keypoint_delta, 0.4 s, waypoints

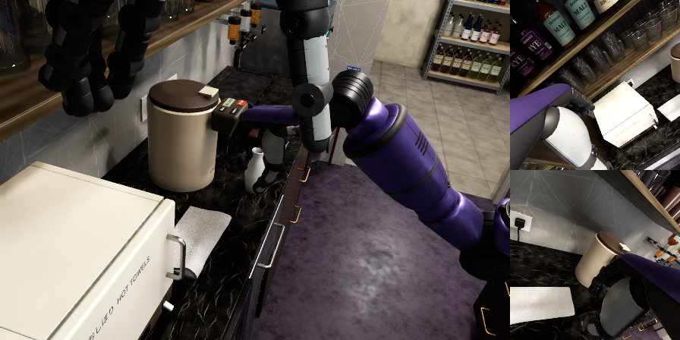R 55 575 867, -16 99 5, -60 -14 79, 58, tips 26 40 217, 42 124 219, 11 124 219, -17 70 116, -37 69 104. L -22 164 356, 0 100 0, 96 0 -28, 168, tips 26 18 216, 37 -182 218, 7 -183 219, -22 -184 213, -49 -181 180. Camera 1671, 7 54 84, 99 -12 0

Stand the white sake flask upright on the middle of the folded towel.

R542484557467502503535496541t500499500i500501500m500500500r500500501l500500500 L500500500500500500500500500
